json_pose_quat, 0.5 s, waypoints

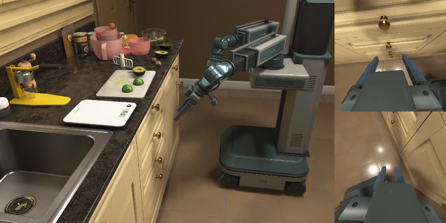R 370 262 759, 20 37 -91, 88 -47 0, 25. L 479 641 786, 61 0 -79, -1 -100 -1, 70. Camera 289 1776 1420, 18 -86 -48, -98 -19 -3
{"right": {"position": [0.370, 0.262, 0.759], "rotation": [0.112, -0.838, -0.500, -0.186], "gripper": 0.025}, "left": {"position": [0.479, 0.641, 0.786], "rotation": [0.002, -0.946, 0.004, -0.324], "gripper": 0.070}}

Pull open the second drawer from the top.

{"right": {"position": [0.369, 0.262, 0.656], "rotation": [0.111, -0.839, -0.500, -0.185]}, "left": {"position": [0.478, 0.641, 0.683]}}
